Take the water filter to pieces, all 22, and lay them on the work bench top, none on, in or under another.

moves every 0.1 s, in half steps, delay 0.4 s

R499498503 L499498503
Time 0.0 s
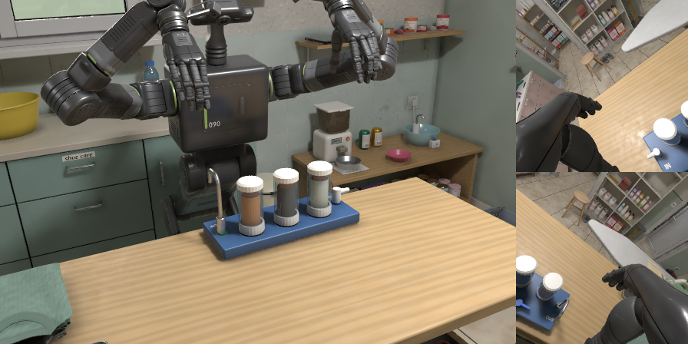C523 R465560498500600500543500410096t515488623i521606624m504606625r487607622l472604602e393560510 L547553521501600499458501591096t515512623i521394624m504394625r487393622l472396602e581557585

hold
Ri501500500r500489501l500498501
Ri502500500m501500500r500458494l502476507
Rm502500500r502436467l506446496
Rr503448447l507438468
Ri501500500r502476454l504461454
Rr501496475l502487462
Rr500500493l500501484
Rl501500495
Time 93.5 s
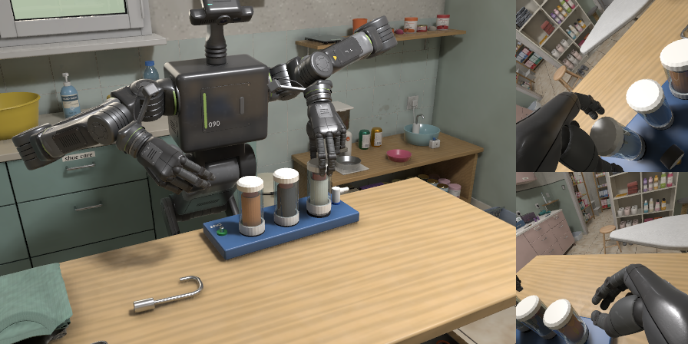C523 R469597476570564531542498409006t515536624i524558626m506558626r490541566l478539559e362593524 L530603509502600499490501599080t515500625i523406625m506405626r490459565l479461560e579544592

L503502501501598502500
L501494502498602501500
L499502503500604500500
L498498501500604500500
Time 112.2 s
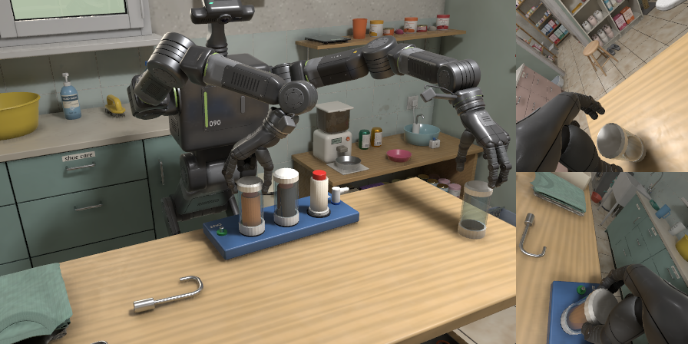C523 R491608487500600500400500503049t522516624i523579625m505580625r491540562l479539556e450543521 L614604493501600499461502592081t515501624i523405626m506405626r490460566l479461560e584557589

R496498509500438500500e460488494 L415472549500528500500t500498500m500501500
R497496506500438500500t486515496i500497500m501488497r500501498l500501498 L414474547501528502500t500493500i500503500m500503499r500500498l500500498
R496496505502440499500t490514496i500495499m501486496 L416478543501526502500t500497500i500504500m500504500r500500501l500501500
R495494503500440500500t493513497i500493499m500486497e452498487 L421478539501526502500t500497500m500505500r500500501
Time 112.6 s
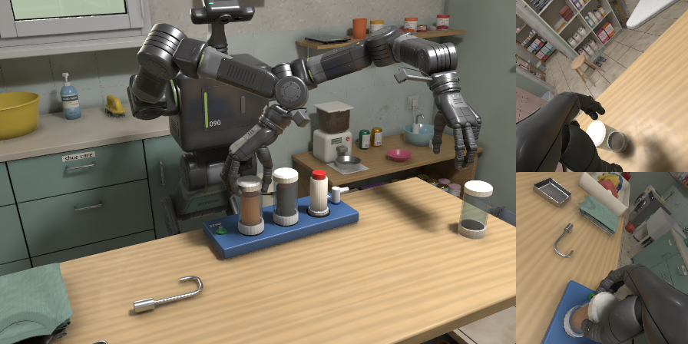C523 R491608486500600499407499464042t523520624i523573625m505579625r491540559l479540554e445538522 L600597502501600498478502597077t515499625i523406626m506407626r490460566l479461560e589551603

R495494503500440500500t496514497i499493499m500491499r499501499l500501499 L432482535500522500500t500499500i500504500e502492520
R494494501500442500500t503516496i499494499m499494500 L445486528502518499500t500497500i500504500m500505500
R493494499500442500500t502516495i500495499m499495499r499501499 L458488523500514500500i500504500
R492496498500442500500t502515495i500495499m499495499r500502499 L470492516501510502500t500501500i500499500m500501500
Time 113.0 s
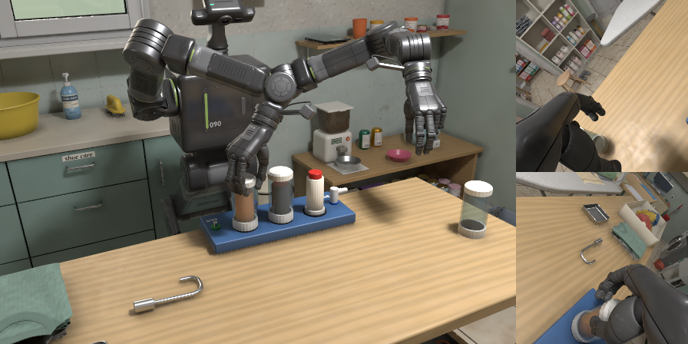C523 R492609487500600500430500428024t514529623i523567624m507569623r491541557l479541552e437536521 L584592511501600498496502600070t515494625i523409626m506410625r490460565l478461559e591549612

R494496497502442499500t499511496i500496500m500495499 L484494509t500495500i500502500m500503500r500500499l501499499
R495498498502442499500t498507498i500497500m500496500 Lt500500499m500501500r501500500l501499500
R492498498500442500500t497507498i500497500m500496500 Lt500496500i500502500m500503500r500500499
R492498498499442498500t497507498i500496499 Lt501488499i500507500m500506499r500500498l500500498
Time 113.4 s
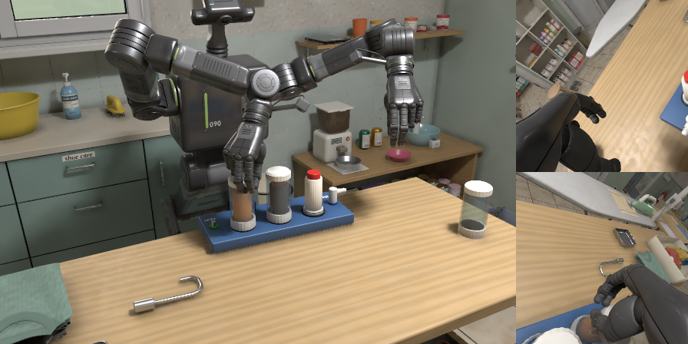C523 R492608487500600499465499406005t519540621i522559623m506562622r490542556l478542551e427535519 L574590517501600498508502600063t515492625i523414626m506415625r490460566l478462560e591548617

R490500499499442498500t496508498i499495499m500497499 Lt500501500i500501500m500499500r499500500l500501500
R490502499502442499500i499494499m500497499 Lt500503500r500500501l500500501
R491504500503442501500t496506498m500497499
R492504502502442499500i499491497m500497500e450524495
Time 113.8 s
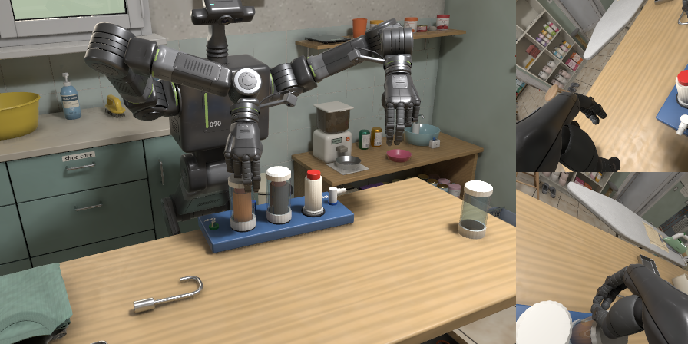C523 R493608487500600499505499400000t522545620i523556623m506557622r490543556l478542551e416537517 L573589517500600498509502600059t515490624i523415626m506417625r490460566l479461559e591548617

R490504503500442500500t495505498i499490497m500497500
R490504503500442500500
R490506503502442499500t495504499i498489497m500498500
R489506501502442499500t496504499i498488496
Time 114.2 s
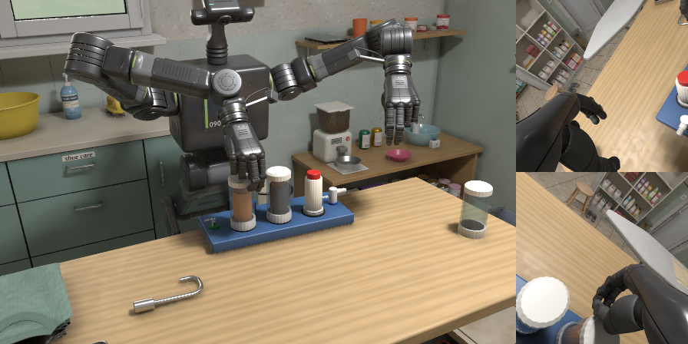C523 R493607487500600500545500410000t522550619i523558625m506553621r490543556l478542551e405541515 L573589517500600498509502600059t515490624i523416626m506416625r490460566l479461560e591548617

R489506501502442499500t496504499i498487496m500498500
R490506499502444499500
R490506499503452501500t497504499i497486496m500498500
R490506499501464502500t497504498i497485495e493522492
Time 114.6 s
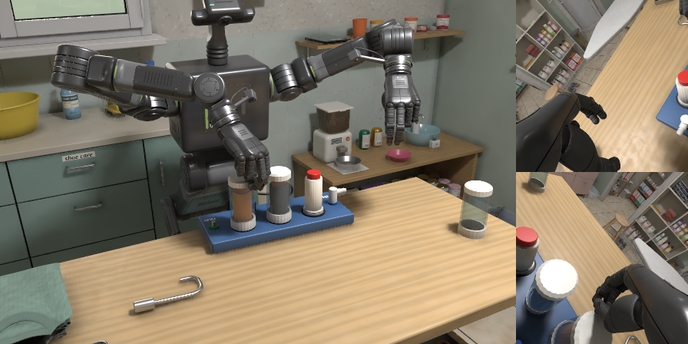C523 R494607488501600499576499436000t521553618i524559626m506550621r490543556l478542551e397546514 L573589517500600498509502600060t515490624i523416626m506416625r490460566l479461560e591548617

R488506500500480500500m500498499
Rt497505498i497484495
hold
hold
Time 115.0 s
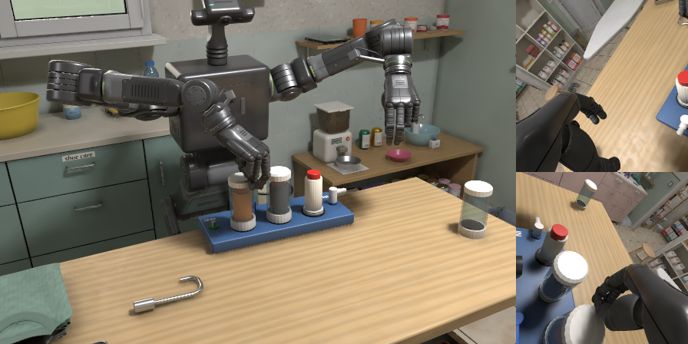C523 R493607488501600500594499467000t520554619i525560626m506549621r490543556l478542551e393553512 L573589517500600498509502600060t515490624i523416626m506416625r490460566l479461560e591548617

Rm500498500
R493502499503502501500t498503498i496486495m500499500r500500501l500500501
R496492500503506501500t497495502i497491497m500503502r500500503l501498504
R497480499503510501500t496484504i499499498m500510503r500498507l501498506
R497468499503512501500t497480505i499503499m501513504r500497508l501498507
R500462500500512500500t497484504i500502499m500511503r500498506
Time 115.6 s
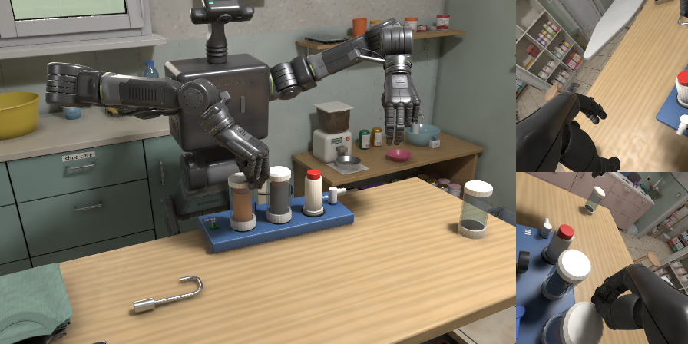C523 R493607488501600499596499473000t519554619i525559627m506548621r490543556l478542551e392554512 L573589517500600498509502600060t515490624i523416626m506416625r490460566l479461560e591548617

R504462498500510500500t498481503i500506500m500510501r500499503l500499503
R502470499500514500500t499487502i500504500m500505501r500500502 L498498501
R498484501500520500500t500489500i500509500m500509500
R494494506500526500500t500498500i500503500m500503500e502474512
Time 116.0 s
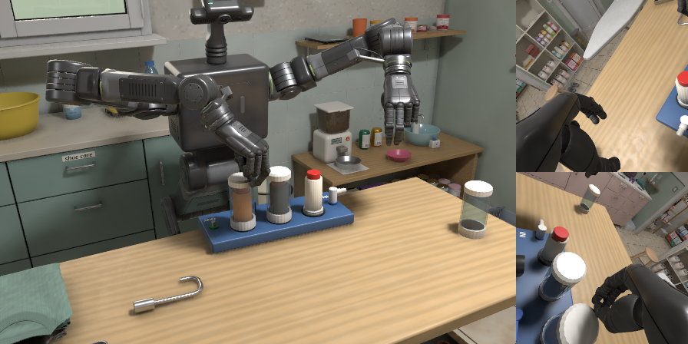C523 R493604488501600500595500467000t517546621i524558625m506555624r490541562l479540556e393552512 L573589517500600498510502600060t515490624i523416626m506416625r490460566l479461560e591548617

R491498509500530500500t500495500i500507500m500507500
R490496510500534500500t500498500i500503500m500503500
R490496510500536500500t500493500i500508500m500508500
R491496509500536500500t500497500i500503500m500503500
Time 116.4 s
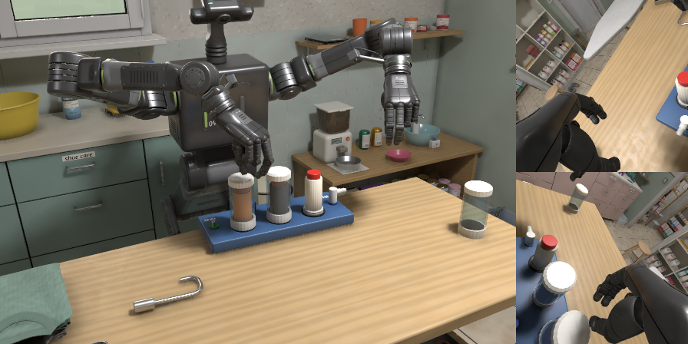C523 R493598487500600500591500458022t515527625i524564625m506565625r490540566l479539559e394548514 L573589517500600498509502600060t515490624i523416626m506416625r490460566l479461560e591548617

R491498509500536500500t500492500i500507500m500507500
R491496509500536500500t500497500i500503500m500503500
R490496510500536500500t500492500i500508500m500508500e517470514
R490498510498536501500t500497500i500503500m500502500
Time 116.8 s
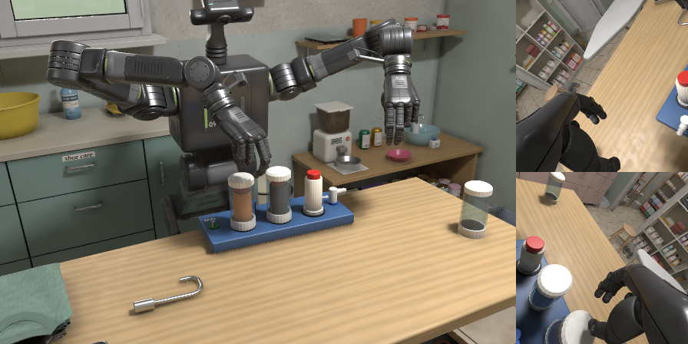C523 R492598489501600500579500438033t515523624i524571625m506571625r490540566l479539559e394543516 L573589517500600498509502600060t515490624i523416626m506416625r490460566l479461560e591548617

R490498510498536501500t500492500i500507500m500507500
R491498509500538500500t500497500i500502500m500502500
R489498508500538500500t500492500i500507500m500508500
R489498508500536500500t501489500i500511500m500511500
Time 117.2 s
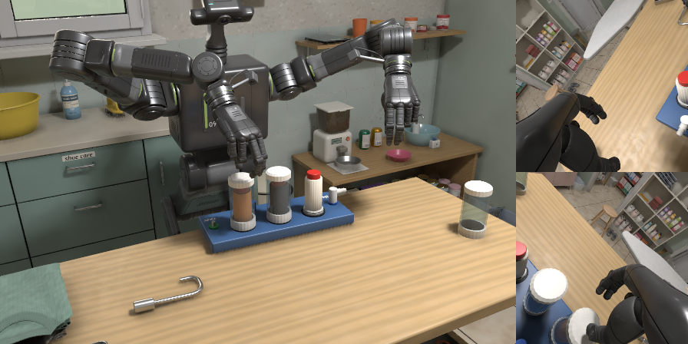C523 R491598490501600500561500421046t515517625i524577625m506578625r490540566l479539559e396538519 L573589517500600498509502600060t515490624i523416626m506416625r490460566l479461560e591548617

R489496508500534500500t501485500i500514500m500515500
R491496509500530500500i500511500
R493496508501526502500
R494498506501520502500e521486509
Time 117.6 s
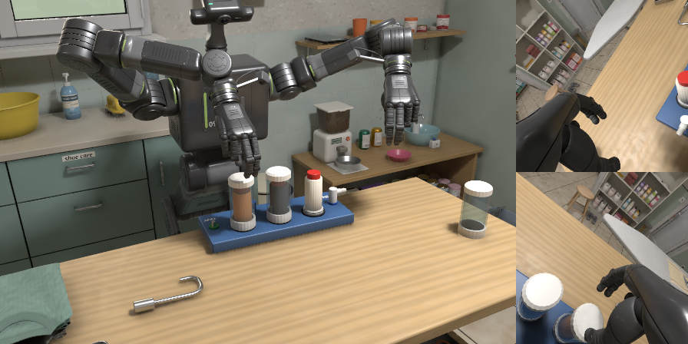C523 R489598491501600500538499408058t514510625i524583625m506583625r490540566l479539559e401534521 L573589517500600498509502600060t515490624i523416626m506416625r490460566l479461560e591548617

R496498505500514500500
R497498504500508500500
R496498502500504500500
hold
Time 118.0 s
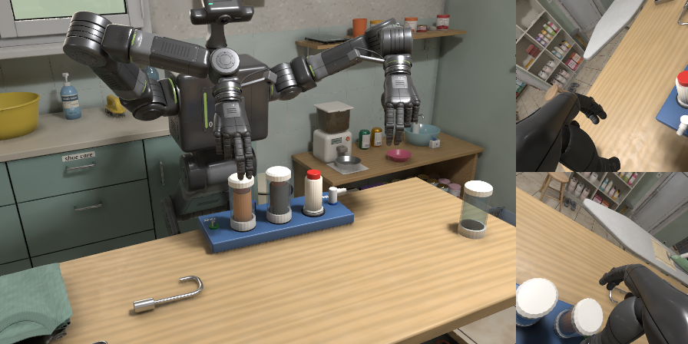C523 R487597493500600500517500402087t515496625i524598626m506598625r490540566l479539559e405531522 L573589517500600498509502600060t515490624i523416626m506416625r490460566l479461560e591548617

hold
R498498501
hold
hold
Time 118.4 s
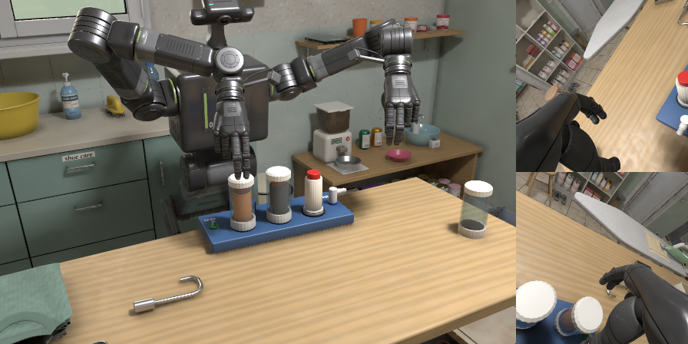C523 R487597493500600500510500401088t515495625i524598626m506598625r490540566l479539559e407529523 L573589517500600498509502600060t515490624i523416626m506416625r490460566l479461560e591548617

hold
R499498503
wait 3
R497510499t500502500i499499500m500499500
R496524500t500507501i499497500m500496500r500500499l500501499
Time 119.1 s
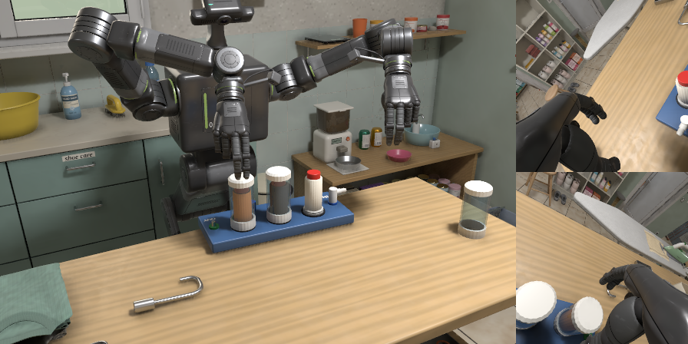C523 R487597493500600500510500401088t515495625i524598626m506598625r490540566l479539559e407529523 L573589517500600498509502600060t515490624i523416626m506416625r490460566l479461560e591548617

R496534500t500501500i500499500m500499500r500500501l500501500
R496534500t500507501i500496501m500496500r500500499l500500499
R496534500t499499499i500499500m500499500r500500501l500500501
R496534500t500503500i500498500m500497500r500500499
R496530502t500498499i500501499m500501500r500500501
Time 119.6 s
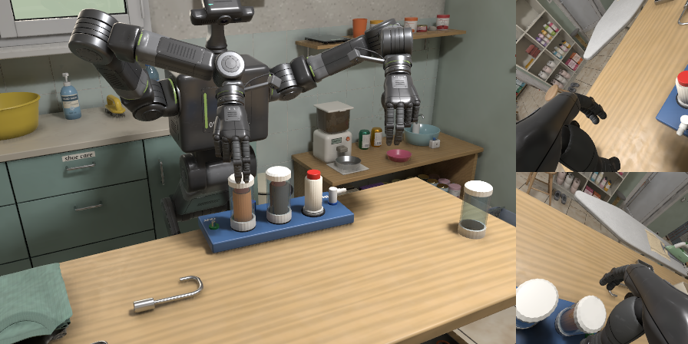C523 R487601493500600500510500401082t515499625i523596626m506596625r490540566l479539559e407530522 L573589517500600498509502600060t515490624i523416626m506416625r490460566l479461560e591548617

R496524502t500503500i500499500m500498500r500500499
R496514502t500498500i500500499m500501500r500500501
R498504501
Ri500501500
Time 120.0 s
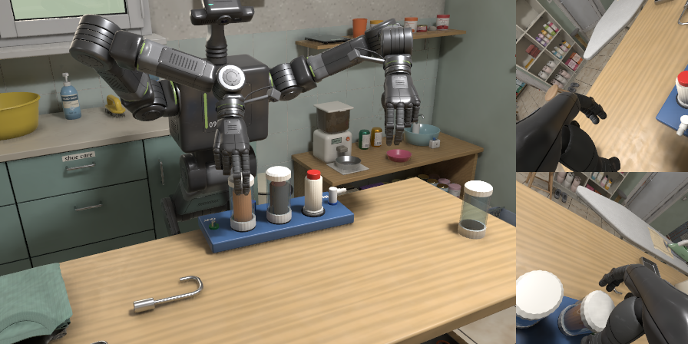C523 R487608493500600500510500401078t515501625i523594626m506594625r490540566l478539560e408532520 L573589517500600498509502600060t515490624i523416626m506416625r490460566l479461560e591548617

Rt500502500i500496501m500497500
Ri500493501m500495500
Rt500503500i500495500m500495500
Rt500503500i500497500m500495500
Rt500503500i500497500m500495500
